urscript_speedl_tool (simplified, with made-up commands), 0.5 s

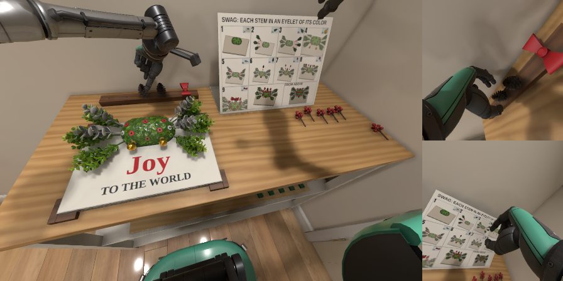R 223 34 379, 5 87 50, 11 -50 86, 10, tips 15 29 124, 15 65 125, 6 44 74, -10 40 66, -21 39 59. L -204 278 471, -48 87 -10, 21 0 -98, 52, tips 15 -13 124, 24 -81 125, 6 -81 125, -10 -40 66, -21 -39 60. Base. Head -14 36. Camera 1157, 5 78 62, 100 -7 0

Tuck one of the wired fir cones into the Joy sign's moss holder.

right: speedl(in_tool([0.000, 0.000, 0.000, 0.00, 0.00, 0.00]), a=5)
right: rq_move(227)
right: set_thumb([0.000, 0.000, 0.000])
right: set_index([0.000, 0.000, 0.000])
right: set_middle([0.000, 0.000, 0.000])
right: set_ring([0.000, 0.000, 0.000])
right: set_little([0.000, 0.000, 0.000])
left: speedl(in_tool([-0.003, -0.007, 0.052, 0.00, 0.00, 0.00]), a=5)
left: rq_move(116)
left: set_thumb([0.000, 0.000, 0.000])
left: set_index([0.000, 0.000, 0.000])
left: set_middle([0.000, 0.000, 0.000])
left: set_ring([0.000, 0.000, 0.000])
left: set_little([0.000, 0.000, 0.000])
set_base([0.000, 0.000, 0.000])
set_head([0.00, 0.00])
